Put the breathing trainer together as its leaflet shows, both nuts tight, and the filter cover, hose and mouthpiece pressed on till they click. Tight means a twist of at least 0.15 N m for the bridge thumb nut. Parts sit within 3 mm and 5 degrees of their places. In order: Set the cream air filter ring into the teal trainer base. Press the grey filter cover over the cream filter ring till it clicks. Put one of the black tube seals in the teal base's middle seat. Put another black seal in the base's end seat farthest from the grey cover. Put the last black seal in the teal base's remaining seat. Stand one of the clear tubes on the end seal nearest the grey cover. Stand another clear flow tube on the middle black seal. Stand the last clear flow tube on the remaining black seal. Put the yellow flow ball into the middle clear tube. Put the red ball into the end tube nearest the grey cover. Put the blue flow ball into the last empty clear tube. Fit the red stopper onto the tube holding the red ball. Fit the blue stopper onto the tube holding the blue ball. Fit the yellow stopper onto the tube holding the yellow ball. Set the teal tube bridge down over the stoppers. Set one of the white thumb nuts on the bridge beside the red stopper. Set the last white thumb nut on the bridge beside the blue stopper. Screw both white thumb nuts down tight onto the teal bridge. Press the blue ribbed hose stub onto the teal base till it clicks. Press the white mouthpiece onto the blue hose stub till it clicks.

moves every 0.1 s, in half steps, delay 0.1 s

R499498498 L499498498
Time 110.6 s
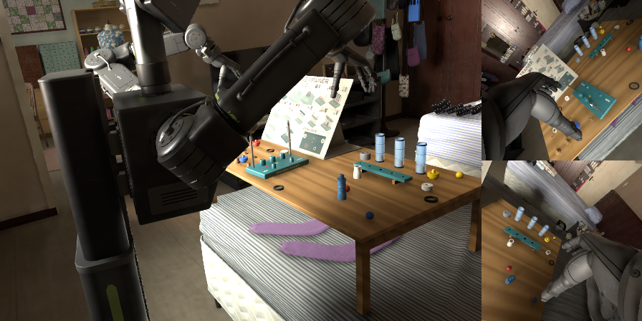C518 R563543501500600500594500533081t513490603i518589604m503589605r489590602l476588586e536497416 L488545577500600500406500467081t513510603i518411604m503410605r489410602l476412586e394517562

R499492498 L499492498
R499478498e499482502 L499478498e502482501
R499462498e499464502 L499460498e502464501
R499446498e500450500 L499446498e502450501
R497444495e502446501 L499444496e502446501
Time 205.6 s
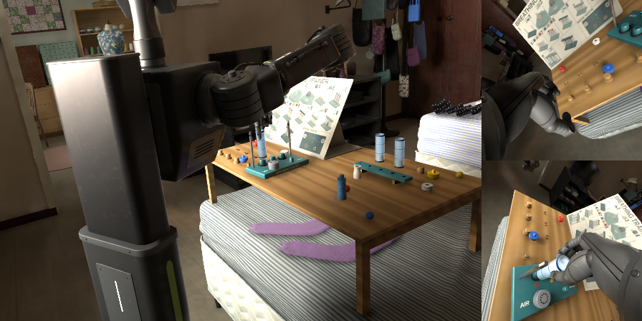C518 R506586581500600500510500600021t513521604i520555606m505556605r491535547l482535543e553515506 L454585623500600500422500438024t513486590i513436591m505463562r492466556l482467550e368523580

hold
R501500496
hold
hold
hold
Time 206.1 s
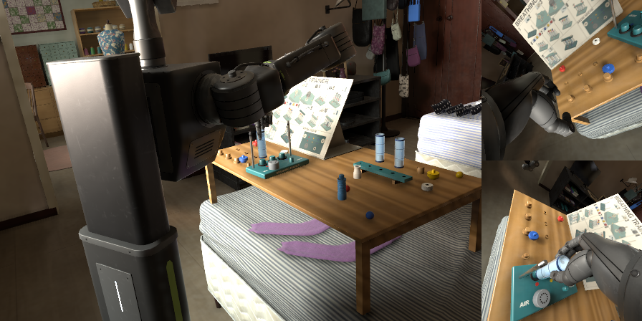C518 R507586581500600500510500600021t513521604i520555606m505556605r491536547l482535543e553515506 L454585623500600500422500438024t513486590i513436591m505463562r492466556l482467550e368523580

R501500498
R500502500499500502500
R499504502
R499506502
R498508499498500501500
R498510499
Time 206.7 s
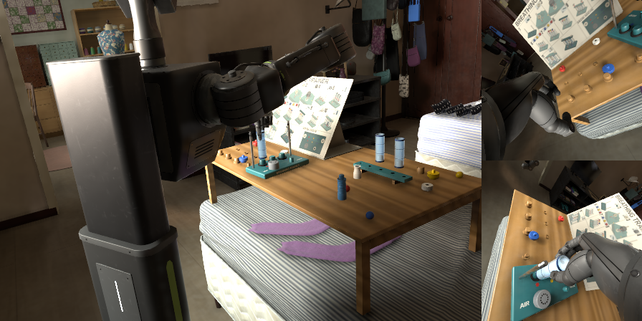C518 R507586582499600499510501600021t513521604i520555606m505556605r491536547l482535543e553516506 L454585623500600500422500438024t513486590i513436591m505463562r492466556l482467550e368523580

R499512498
R501512498
R501512498
R501512498502500501500
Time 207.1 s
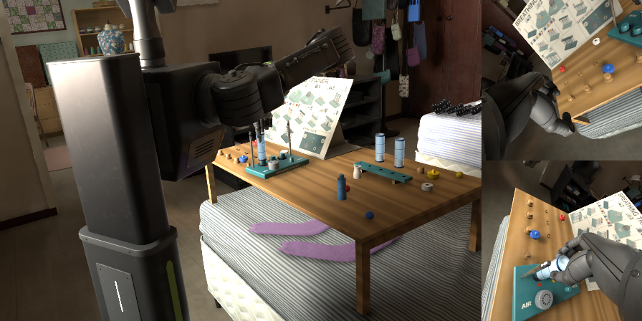C518 R506588582499600498510502600021t513521604i520555606m505556605r491536547l482535543e553517507 L454585623500600500422500438024t513486590i513436591m505463562r492466556l482467550e368523580

R501514496
R501514496
R501514496
R501512498
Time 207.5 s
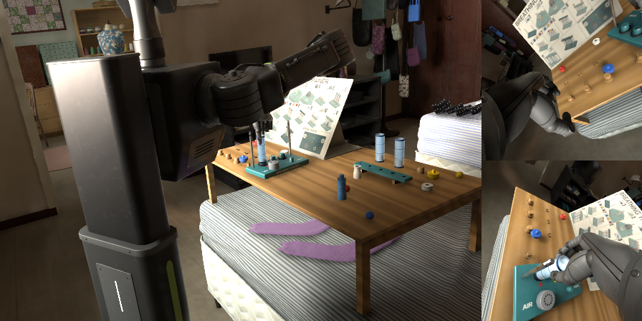C518 R506591582499600499509501600021t513521604i520555606m505556605r491536547l482535543e553519507 L454585623500600500422500438024t513486590i513436591m505463562r492466556l482467550e368523580

R501512498
R501512498
R501512496
hold
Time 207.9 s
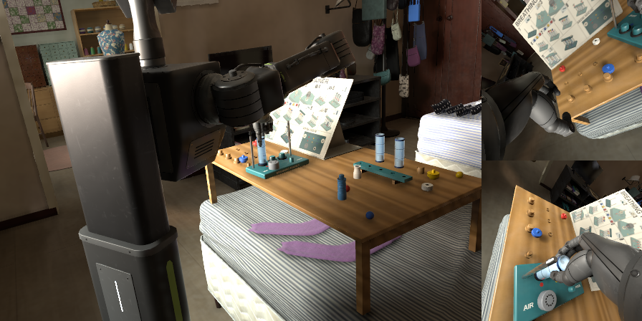C518 R506592582499600499509501600021t513521604i520554605m505556605r491536547l482535543e553520507 L454585623500600500422500438024t513486590i513436591m505463562r492466556l482467550e368523580

R501498498
hold
hold
R501500496
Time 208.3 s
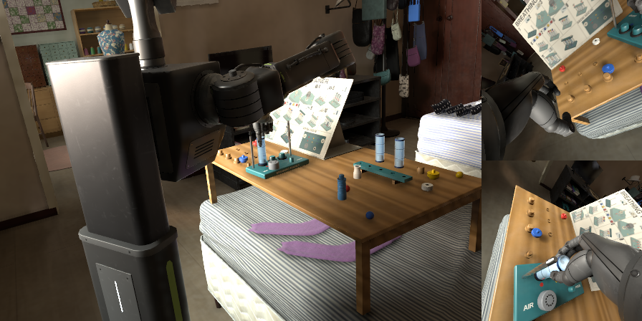C518 R506592582499600499509501600021t513521604i520554605m505555605r491536547l482535543e553520507 L454585623500600500422500438024t513486590i513436591m505463562r492466556l482467550e368523580

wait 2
Rt501511497i499494498m500496498
Rt500499500i500499500m500499500
Ri500501500m500501500
Rt500499500i500502500m500502500
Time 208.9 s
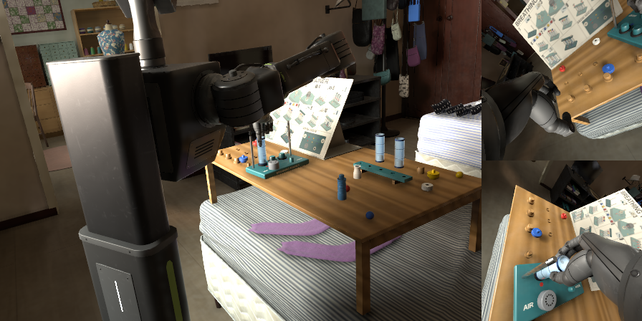C518 R506592582499600499510501600024t513519605i520555606m505556605r491536547l482535543e553520507 L454585623500600500422500438024t513486590i513436591m505463562r492466556l482467550e368523580

Rt500499500i500502500m500502500
Rt500498500i500503500m500503500
Rt500493500i500509500m500508500r500499503l500500501
Rt500495500m500506500l500498504
Ri499505500m500504500r500499506l500499503
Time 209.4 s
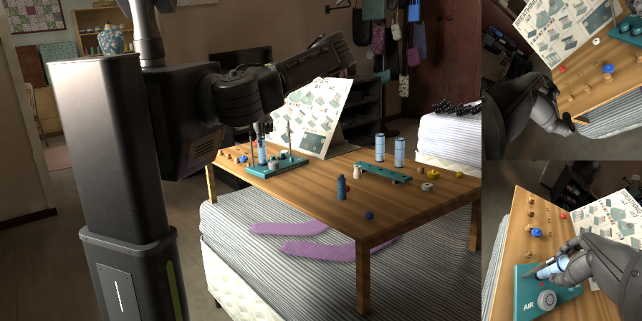C518 R506592582499600499510501600036t513515605i521563606m505563605r491535548l482535544e553520507 L454585623500600500422500438024t513486590i513436591m505463562r492466556l482467550e368523580

Rr500500504l501498503
R501492498r500500502l501499503
R501482496r500500502
R505464497
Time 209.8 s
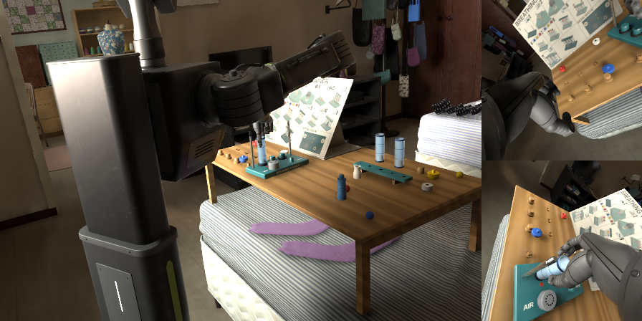C518 R506592582499600499510501600040t513513605i520565606m505565605r492535553l482532548e553520507 L454585623500600500422500438024t513486590i513436591m505463562r492466556l482467550e368523580

R514448496r500500502l500500501
R537444496500502500500t500496500i500504500m500504500l500500501
R571456494500504500500e525476458
R605472492500508500500t500497500r500499501e535486446
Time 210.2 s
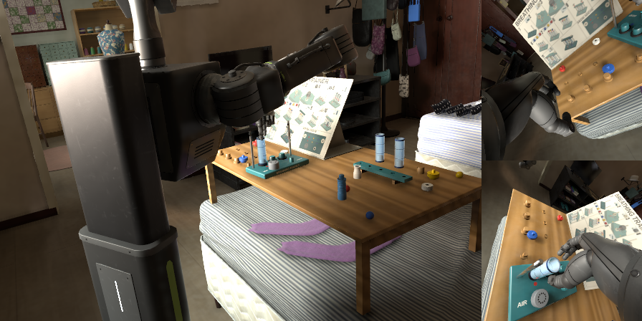C518 R509585582499600499510501599044t513511605i520567606m505567605r492534555l482532550e554517505 L454585623500600500422500438024t513486590i513436591m505463562r492466556l482467550e368523580

R633488490500510500500e543500436
R648496488500512500500e541504435
R654500488501512498500
R656500489501512498500
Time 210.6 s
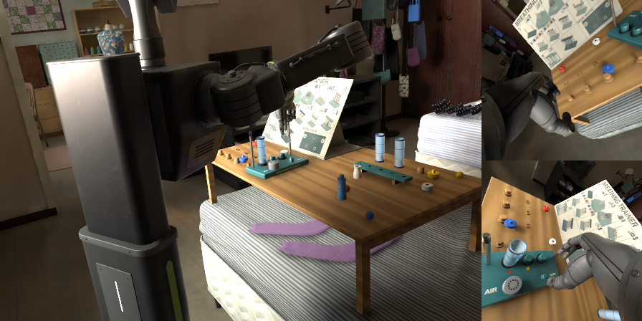C518 R526583581498600499514501599047t513509605i520569606m505569605r492534556l482532550e560515496 L454585623500600500422500438024t513486590i513436591m505463562r492466556l482467550e368523580

R656502489501514498500
R656504489501514498500
R656502489501514498500e519520466
R656502489501514498500e514520473
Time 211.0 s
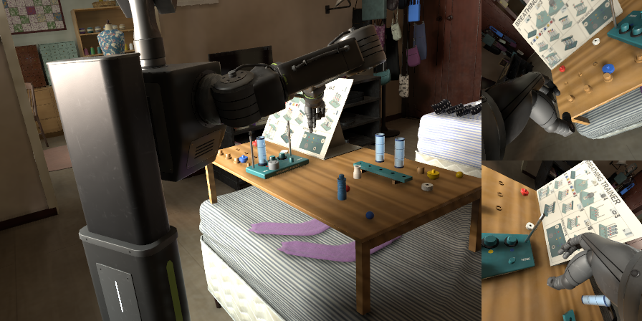C518 R550583579499600499521501598047t513509605i520569606m505569605r492534556l482532550e565518487 L454585623500600500422500438024t513486590i513436591m505463562r492466556l482467550e368523580

R654502488501514498500e510520480
R654502488502514499500e508524488
R654502488502512499500
R650502489501512498500
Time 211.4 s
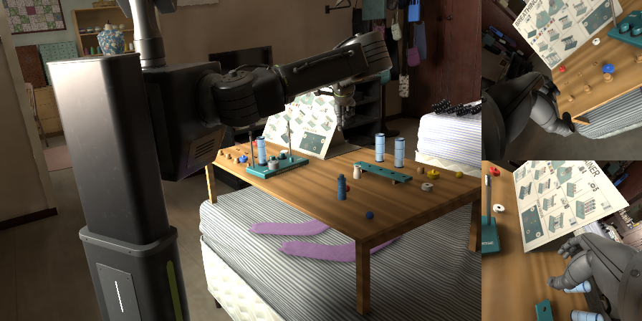C518 R574584578499600499528501596047t513509605i520569606m505569605r492534556l482532550e567521483 L454585623500600500422500438024t513486590i513436591m505463562r492466556l482467550e368523580

R641506489501510498500
R620510490501508498500
R598516492501506498500
R571518494
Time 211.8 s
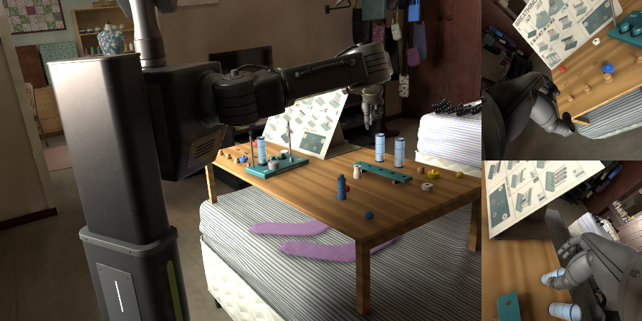C518 R598585576499600499533501594047t513509605i520569606m505569605r492534556l482532550e567527484 L454585623500600500422500438024t513486590i513436591m505463562r492466556l482467550e368523580

R543520496
R522516496501502498500
hold
hold
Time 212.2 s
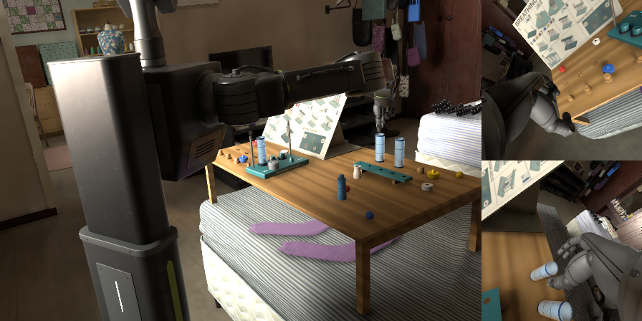C518 R605587576499600499534501594047t513509605i520569606m505569605r492534556l482532550e566531488 L454585623500600500422500438024t513486590i513436591m505463562r492466556l482467550e368523580

hold
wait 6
R496498499
hold
hold
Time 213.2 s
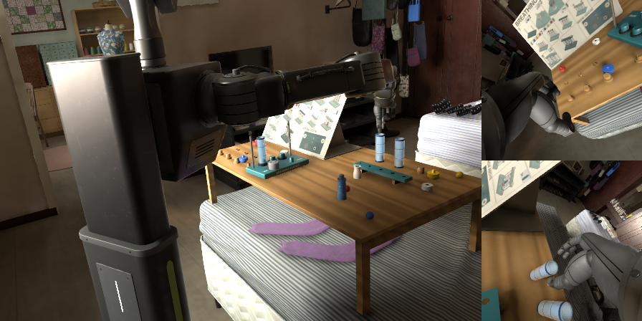C518 R606588576500600499535501594047t513509605i520569606m505569605r492534556l482532550e566531488 L454585623500600500422500438024t513486590i513436591m505463562r492466556l482467550e368523580

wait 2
R497506497
R497516497
R497530497
R499540498
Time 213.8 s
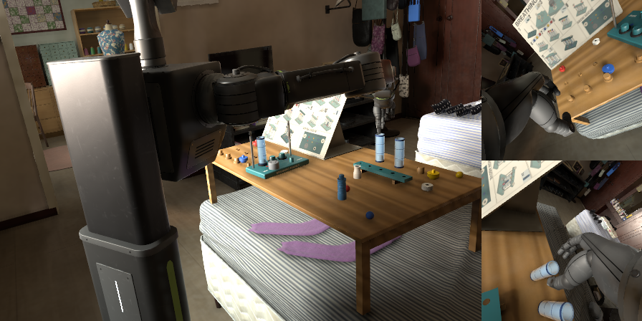C518 R605589576500600499535501594047t513509605i520569606m505569605r492534556l482532550e566532488 L454585623500600500422500438024t513486590i513436591m505463562r492466556l482467550e368523580

R499542498
R499538498
R499528498
R497520497e497508511
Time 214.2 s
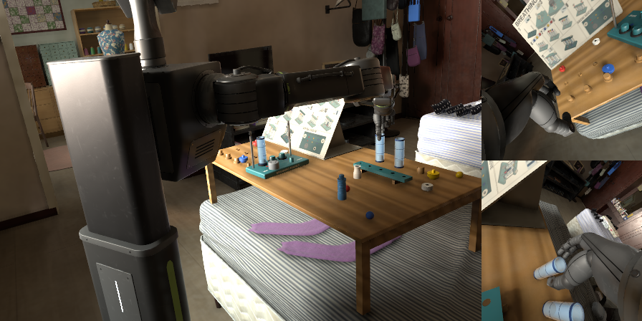C518 R605595576500600499535501594047t513509605i520569606m505569605r492534556l482532550e566535489 L454585623500600500422500438024t513486590i513436591m505463562r492466556l482467550e368523580

hold
hold
hold
R498500499t500504500i500498500m500497500
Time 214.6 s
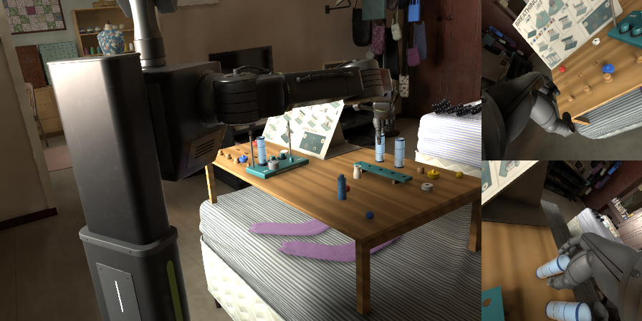C518 R605598576500600499535501594047t513509605i520569606m505569605r492534556l482532550e566536489 L454585623500600500422500438024t513486590i513436591m505463562r492466556l482467550e368523580

Rt500506500i500496500m500495500
Ri500495500
R499498498t500505500i500495500m500495500
Rt500504500i500494500m500495500
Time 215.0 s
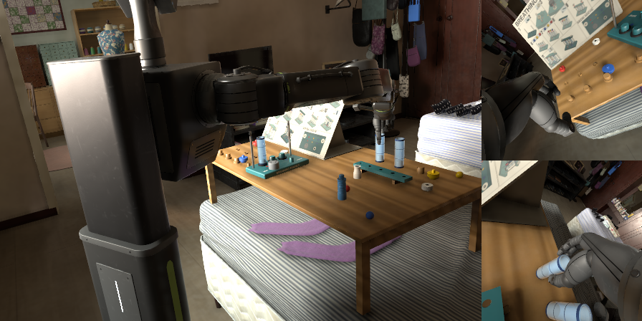C518 R605598576500600499535501594037t513515605i520565606m505564605r492534556l482532550e565536489 L454585623500600500422500438024t513486590i513436591m505463562r492466556l482467550e368523580

Rt500504500i500494500m500495500
Rt500504500i500494500m500495500
Rt500504500i500494500m500495500
Rt500505500i500494500m500495500
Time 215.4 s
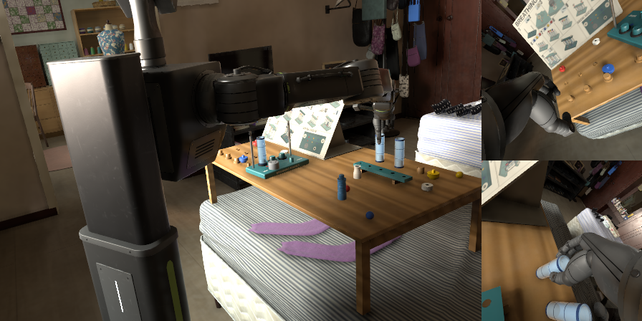C518 R605598576500600499535501594026t513519605i520558606m505558605r492534556l482532550e565536489 L454585623500600500422500438024t513486590i513436591m505463562r492466556l482467550e368523580

Rt500501500i500498500m501500500
Rt500510498i500496499m500497499r500500499
Rt501518495i499492497m500493497r500500497l501500498
R499498498t502522493i499489496m499490496
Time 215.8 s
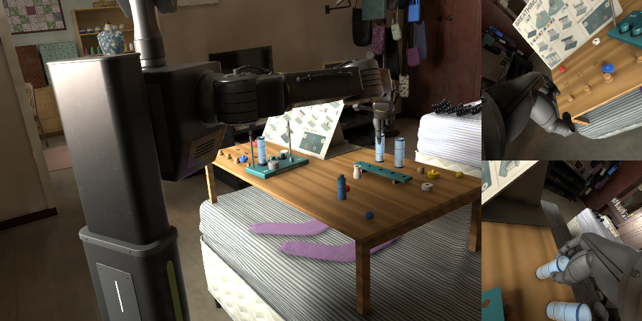C518 R605598576500600499535501594023t512520605i520556606m505557605r492534555l482532550e565536489 L454585623500600500422500438024t513486590i513436591m505463562r492466556l482467550e368523580

R499488498r500500497l501500498
R497476497t503522493i498488496m500489496l501500498
R497454497t503521493r500500498
R488438498r500500498l500500498
